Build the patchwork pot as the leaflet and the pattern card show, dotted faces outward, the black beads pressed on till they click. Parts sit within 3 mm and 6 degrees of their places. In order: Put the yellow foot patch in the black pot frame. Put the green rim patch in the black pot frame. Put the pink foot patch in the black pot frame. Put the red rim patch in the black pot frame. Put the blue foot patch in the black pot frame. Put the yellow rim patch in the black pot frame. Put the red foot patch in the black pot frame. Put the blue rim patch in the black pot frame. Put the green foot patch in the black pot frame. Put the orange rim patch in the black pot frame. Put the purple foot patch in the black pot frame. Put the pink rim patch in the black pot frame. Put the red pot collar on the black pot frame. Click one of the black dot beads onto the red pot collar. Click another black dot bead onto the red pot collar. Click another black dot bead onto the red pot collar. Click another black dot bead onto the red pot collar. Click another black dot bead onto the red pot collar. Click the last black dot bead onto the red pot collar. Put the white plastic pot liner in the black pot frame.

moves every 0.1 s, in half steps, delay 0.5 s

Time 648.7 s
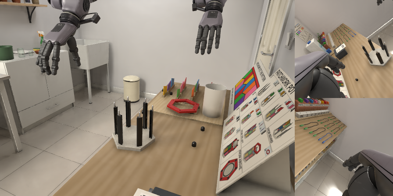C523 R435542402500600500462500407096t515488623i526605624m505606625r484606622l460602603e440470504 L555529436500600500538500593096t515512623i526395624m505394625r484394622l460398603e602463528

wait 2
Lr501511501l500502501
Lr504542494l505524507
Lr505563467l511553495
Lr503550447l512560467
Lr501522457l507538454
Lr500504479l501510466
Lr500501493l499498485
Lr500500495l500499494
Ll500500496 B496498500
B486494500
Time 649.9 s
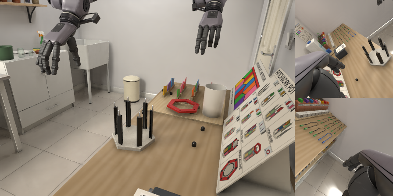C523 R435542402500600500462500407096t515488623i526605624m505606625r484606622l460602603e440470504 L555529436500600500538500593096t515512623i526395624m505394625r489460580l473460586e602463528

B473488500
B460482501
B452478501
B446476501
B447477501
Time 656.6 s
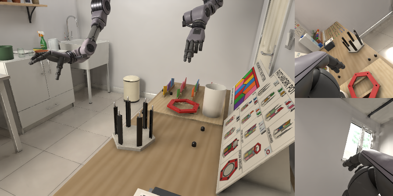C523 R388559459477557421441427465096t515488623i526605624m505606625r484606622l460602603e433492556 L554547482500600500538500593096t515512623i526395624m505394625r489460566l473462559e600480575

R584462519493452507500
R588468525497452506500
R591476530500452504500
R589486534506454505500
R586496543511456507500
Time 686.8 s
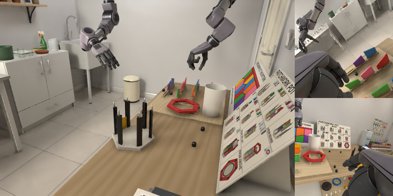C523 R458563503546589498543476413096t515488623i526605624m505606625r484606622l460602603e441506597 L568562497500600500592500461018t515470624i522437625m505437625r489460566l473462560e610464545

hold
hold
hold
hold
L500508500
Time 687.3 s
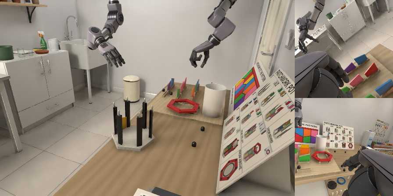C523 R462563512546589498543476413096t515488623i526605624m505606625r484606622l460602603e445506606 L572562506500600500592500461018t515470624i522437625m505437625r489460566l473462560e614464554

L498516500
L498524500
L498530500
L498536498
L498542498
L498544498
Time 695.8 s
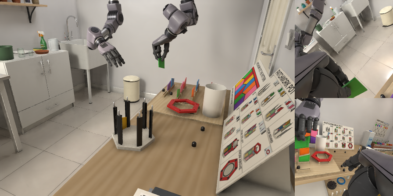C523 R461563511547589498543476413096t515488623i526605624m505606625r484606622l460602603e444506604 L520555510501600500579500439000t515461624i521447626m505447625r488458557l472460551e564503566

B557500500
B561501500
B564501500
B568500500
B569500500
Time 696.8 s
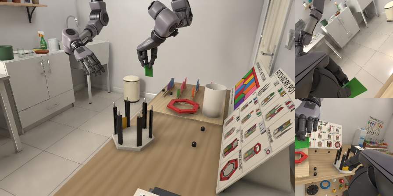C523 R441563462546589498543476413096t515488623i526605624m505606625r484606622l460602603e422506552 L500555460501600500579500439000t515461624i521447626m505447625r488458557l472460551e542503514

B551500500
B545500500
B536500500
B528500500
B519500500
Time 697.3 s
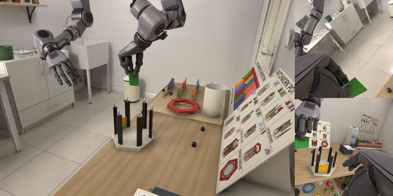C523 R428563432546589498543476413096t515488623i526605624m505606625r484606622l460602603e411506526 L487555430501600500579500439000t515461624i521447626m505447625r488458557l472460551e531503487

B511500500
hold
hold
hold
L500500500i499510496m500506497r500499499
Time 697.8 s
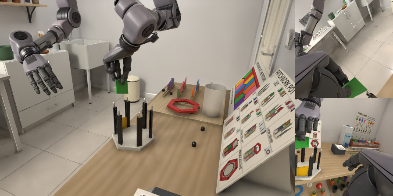C523 R419563410546589498543476413096t515488623i526605624m505606625r484606622l460602603e402506503 L478555408501600500579500439000t515461624i521447626m505447625r488458557l472460551e521503465

hold
hold
hold
L502502500502502502500
L502502500504502504500
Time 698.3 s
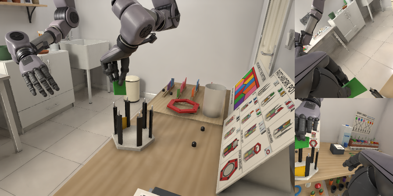C523 R418563409546589498543476413096t515488623i526605624m505606625r484606622l460602603e402506503 L478555407501600500579500439000t515461624i521447626m505447625r488458557l472460551e521503464

L502502500506502505500
L502504500507502507500
L502504500506502505500
L502504500504502506500
L500506500502502504500
L502510500
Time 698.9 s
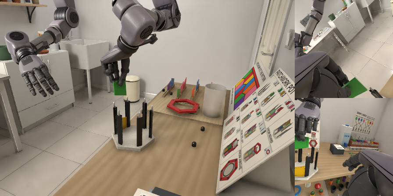C523 R418563409546589498543476413096t515488623i526605624m505606625r484606622l460602603e402506502 L478556407499600502578502438000t515461624i521447626m505447625r488457556l472460551e523503462

L500512500
L500512498
L500510498
L500510500
L500510500
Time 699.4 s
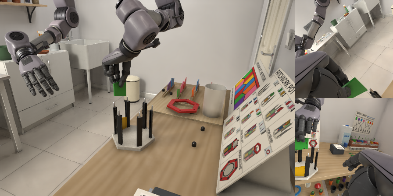C523 R418563409546589498543476413096t515488623i526605624m505606625r484606622l460602603e402506502 L478557407494600507577509437000t515461624i521447626m505447625r488457556l472460551e524502460

L500510500
L500506500
hold
hold
L500500500
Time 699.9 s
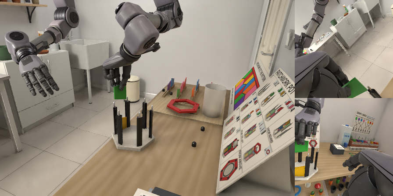C523 R418563409546589498543476413096t515488623i526605624m505606625r484606622l460602603e402506502 L478560407494600507577509437000t515461624i521447626m505447625r488457556l472460551e523503460

hold
L500500502
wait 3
L500502500
L500504500t503485494i499511495
L500506500
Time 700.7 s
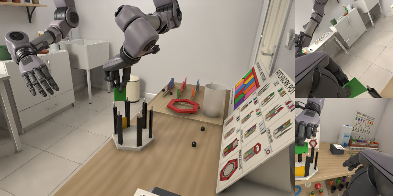C523 R418563409546589498543476413096t515488623i526605624m505606625r484606622l460602603e402506502 L478562407494600507577508437000t515461624i521447626m505447625r488457556l472460551e522503460

L498506500
L498506500
L500504500
L502504500
L502506502
L500508502
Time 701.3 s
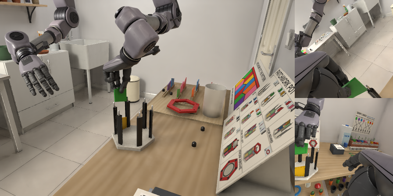C523 R418563409546589498543476413096t515488623i526605624m505606625r484606622l460602603e402506502 L478563407495600507577508437000t515461624i521447625m505447625r488457556l472460551e522503461

L500508502
L500508502
L502508502
L502508502
L502508500
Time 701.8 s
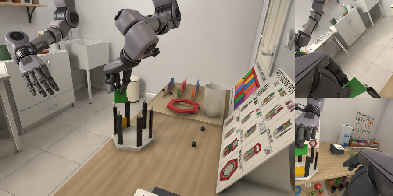C523 R418563409546589498543476413096t515488623i526605624m505606625r484606622l460602603e402506502 L478564408495600507577508437000t515461624i521447625m505447625r488457556l472460551e521503461

L500508500
L500506500
L500506500
L500506500
L500506500
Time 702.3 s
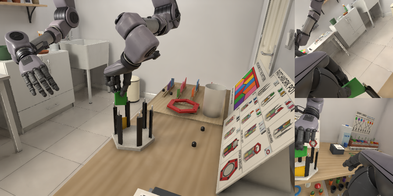C523 R418563409546589498543476413096t515488623i526605624m505606625r484606622l460602603e402506502 L479566408494600507577509437000t515461624i521447625m505448625r488457556l472460551e521503461

L500508500
L500508500
L498508500
L498508500
L500506500
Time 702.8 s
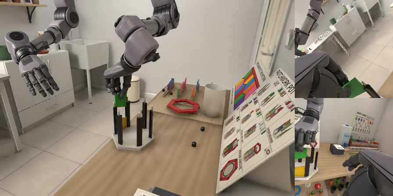C523 R418563409546589498543476413096t515488623i526605624m505606625r484606622l460602603e402506502 L478568408494600507577508437000t515461624i521447625m505448625r488457556l472460551e520504460

L500506500
L500508500
L500510500
L500512500
L500512500
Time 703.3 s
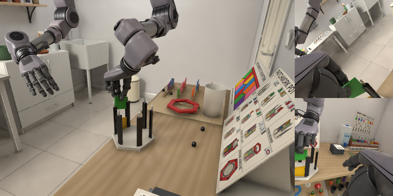C523 R418563409546589498543476413096t515488623i526605624m505606625r484606622l460602603e402506502 L478570408495600507577508437000t515461624i521447625m505448625r488457556l472460551e519504460

L498510500
L500510500
L500510500
L500510500
L500510500
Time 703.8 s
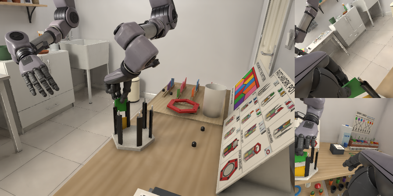C523 R418563409546589498543476413096t515488623i526605624m505606625r484606622l460602603e402506502 L478573408494600507577508437000t515461624i521447625m505448625r488457556l472460551e518504460

L500512500
L500512500
L500510502
L500510502
L500510500
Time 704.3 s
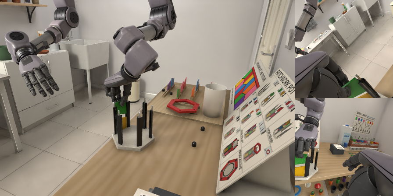C523 R418563409546589498543476413096t515488623i526605624m505606625r484606622l460602603e402506502 L478576407494600507577508437000t515461624i521448625m505448625r488457556l472460551e517504459

L500510500
L500508500
L500500500
hold
hold
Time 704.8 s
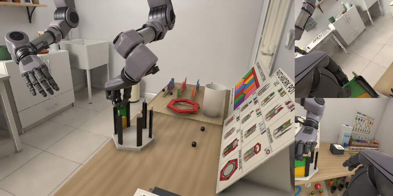C523 R418563409546589498543476413096t515488623i526605624m505606625r484606622l460602603e402506502 L478579408494600507577509437000t515461624i521448625m505448625r488457556l472460551e515505458

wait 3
Lt501487495i499509496m500505497
Lt501494498i500504498m500502499
Lt501500500i500499500m500499500
Lt500501500
Lm500499500
Lt500501500i500499500m500499500
Lt500501500i500498500m500498500
Lt500506500i501493500m500494500r500501502l500501501
Lt500507500i501492500m500492500r500501505l500501504
Lr500501505l501502505
Lt500502500r500501505l500502505
Lt500499500r500501505l500501504
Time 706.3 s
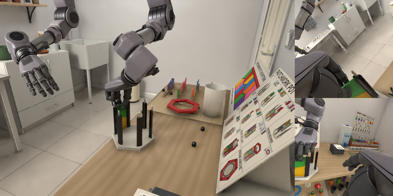C523 R418563409546589498543476413096t515488623i526605624m505606625r484606622l460602603e402506502 L478579408495600507577508437003t515464624i521445625m505446625r488457556l472460551e515505458

Lt500499500m500499500r500501504l500500503
Lr500501503
L500500502l500500501
hold
hold
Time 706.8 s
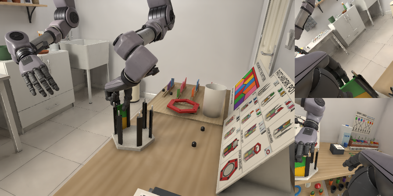C523 R418563409546589498543476413096t515488623i526605624m505606625r484606622l460602603e402506502 L478579408495600507577508437018t515470624i522437625m505438625r488458561l473462556e515505458

hold
L498492500
L498480500
L500468500
L502460500
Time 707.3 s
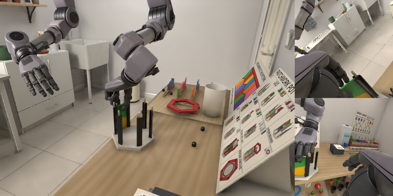C523 R418563409546589498543476413096t515488623i526605624m505606625r484606622l460602603e402506502 L478579408495600507577508437018t515470624i522437625m505437625r489460566l473463559e515505459

L502454500
L502452500
L512452501500496500500
L522460502500490498500
L536476503498488498500
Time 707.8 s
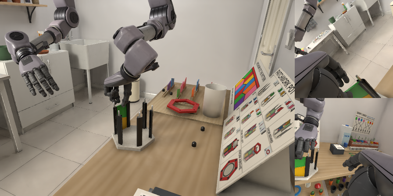C523 R418563409546589498543476413096t515488623i526605624m505606625r484606622l460602603e402506502 L478574408495600506577508437018t515470624i522437625m505437625r489460566l473463559e517504460

L544490502498488498500
L552498504498488498500
L552502504498488498500
L553502506498486498500
L551502508498486498500
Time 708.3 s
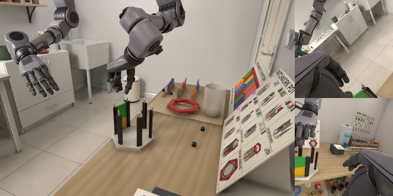C523 R418563409547588498543476413096t515488623i526605624m505606625r484606622l460602603e402506502 L482562408495600505580507440018t515470624i522437625m505437625r489460566l473463559e526502462

L551502508498488498500
L553502508498488496500
L549502506498488496500
L541502505498490498500
L530502503498492498500
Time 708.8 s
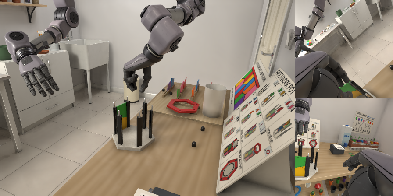C523 R418563409547588498543476413096t515488623i526605624m505606625r484606622l460602603e402506502 L496562409497600503587504450018t515470624i522437625m505437625r489460566l473463559e545492463

L522500504498494498500
L512500503
hold
hold
hold
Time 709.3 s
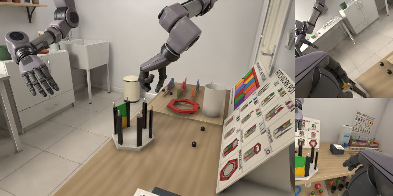C523 R418563409547588498543476413096t515488623i526605624m505606625r484606622l460602603e402506502 L509562411500600501592500460018t515470624i522437625m505437625r489460566l473463559e560479462

B495500500
B487500500
B478500500
B469500500
B461500500
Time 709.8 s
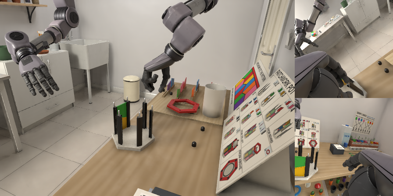C523 R418563409546589498543476413096t515488623i526605624m505606625r484606622l460602603e402506502 L511562411500600500592500462018t515470624i522437625m505437625r489460566l473463559e564475462

B454499500
B447499500
B441499500
B437500500
B435500501
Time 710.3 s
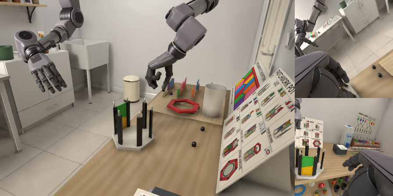C523 R423563421546589498543476413096t515488623i526605624m505606625r484606622l460602603e407506515 L516562423501600500592500462018t515470624i522437625m505437625r489460566l473463559e569475474

B432500501
B431499500
B431499500
B432499500
B437500500
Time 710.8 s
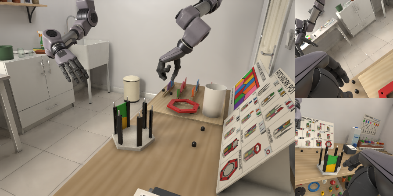C523 R436563451546589498543476413096t515488623i526605624m505606625r484606622l460602603e419506545 L528562453500600500592500462018t515470624i522437625m505437625r489460566l473463559e581475504

B441500500
B447500500
B452499500
B458499500
B467500500
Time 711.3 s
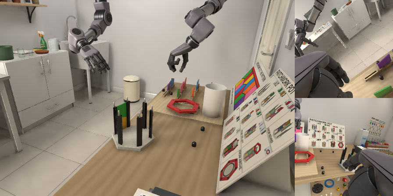C523 R450563486546589498543476413096t515488623i526605624m505606625r484606622l460602603e433506579 L543562488500600500592500462018t515470624i522437625m505437625r489460566l473463559e595475539

B475500500
B484500500
hold
hold
hold
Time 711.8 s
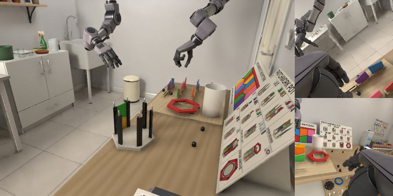C523 R459563507546589498543476413096t515488623i526605624m505606625r484606622l460602603e441506599 L551562510500600500592500462018t515470624i522437625m505437625r489460566l473463559e603475559

hold
hold
hold
L500508500
L498516500
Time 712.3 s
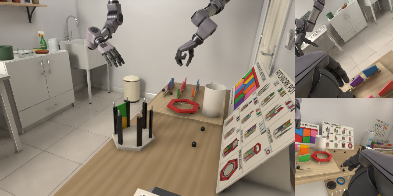C523 R461563512546589498543476413096t515488623i526605624m505606625r484606622l460602603e444506606 L553562514500600500592500462018t515470624i522437625m505437625r489460566l473463559e606475565

L498524498
L498530498
L498538496
L498542496
L498542498
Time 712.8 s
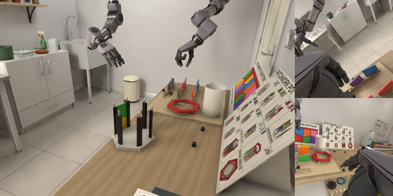C523 R461563512546589498543476413096t515488623i526605624m505606625r484606622l460602603e444506606 L554564514500600500592500462018t515470624i522437625m505437625r489460566l473463559e606476565

L498544498
L498544498
L498542498
L500544498
L502544500
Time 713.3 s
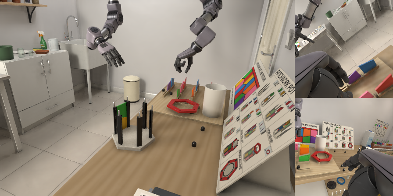C523 R461563512546589498543476413096t515488623i526605624m505606625r484606622l460602603e444506606 L553573514500600500592500462018t515470624i522437625m505437625r489460566l473463559e597485567

L500538498
L500534496
L500526498
L498518500
L500510502
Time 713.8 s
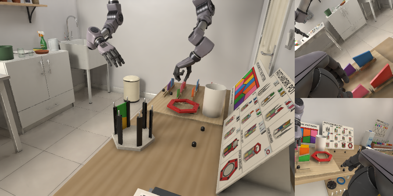C523 R461563512546589498543476413096t515488623i526605624m505606625r484606622l460602603e444506606 L553586513500600500592500462018t515470624i522437625m505437625r489460566l473463559e587492566

hold
hold
hold
hold
hold
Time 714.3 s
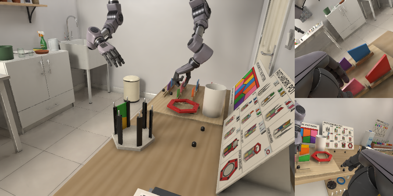C523 R461563512546589498543476413096t515488623i526605624m505606625r484606622l460602603e444506606 L552593513500600500592500462018t515470624i522437625m505437625r489460566l473463559e581496564

L500500498
L500500496
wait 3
Lt500498500i500503500m500503500
Lt500496500i500505500m500504500
Lm500504500
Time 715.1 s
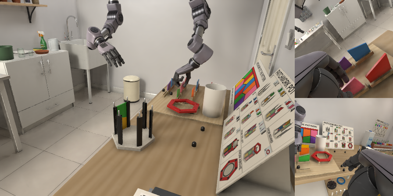C523 R461563512546589498543476413096t515488623i526605624m505606625r484606622l460602603e444506606 L553593512500600500592500462018t515470624i522437625m505437625r489460566l473463559e581496564

Lt500496500i499505500m500505500
Lt500497500i500505500m500505500
Lt499497500i499505500m500505500
Lt499497500i499506500m500505500
Lt500496500m500505500
Lt501497499i500503498m500501499
Lt501490496i500505497m500503497r500500498l500500499
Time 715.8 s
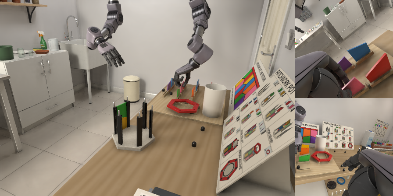C523 R461563512546589498543476413096t515488623i526605624m505606625r484606622l460602603e444506606 L553593513500600500592500462009t516466624i521442625m505441625r489460566l473463559e581496564

Lt502484494i499507496m500505496r500500497l500500497
Lt502484494i499508497m500506497
Lr500500497
Li499509496r500500497l500500498
Lm500507497l500500498
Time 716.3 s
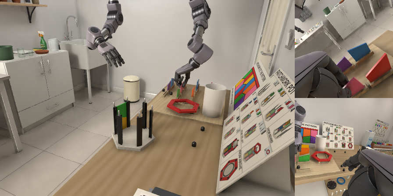C523 R461563512546589498543476413096t515488623i526605624m505606625r484606622l460602603e444506606 L553593513500600500592500462001t515464625i521448626m505447626r489460566l473463559e581496564

L500494500r500500497l500500498
L500486500l500499498
L502474500
L500462500m500506497r500499498l500499498
L500452502
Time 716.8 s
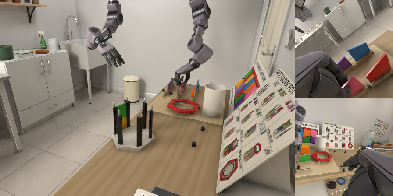C523 R461563512546589498543476413096t515488623i526605624m505606625r484606622l460602603e444506606 L553593513500600500592500462000t515461624i521447625m505447625r489460561l473463556e581496564

L500446500
L500446500500498500500r500499499l500499499
L498446498500496500500
L496446498500490502500
L494446497500480502500
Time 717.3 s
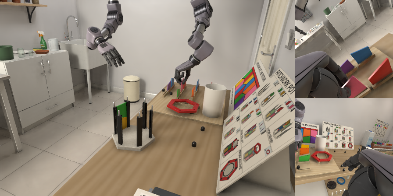C523 R461563512547589498543476413096t515488623i526605624m505606625r484606622l460602603e444506606 L553588512501600500592499462000t515461624i521447625m505447625r488460558l473462553e585494565

L485450493500474500500
L473458488500472502500
L460470481500472502500
L456480476500472500500
L450486474500472500500
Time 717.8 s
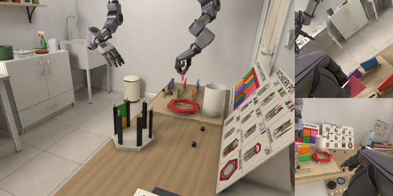C523 R461563512547589498543476413096t515488623i526605624m505606625r484606622l460602603e444506606 L552572512501600500594499465000t515461624i521447625m505447625r488458556l472460551e596485568

L452488474500472500500
L452490474498472500500
L452490474498472500500
L450488474500472500500
L448488474500472500500
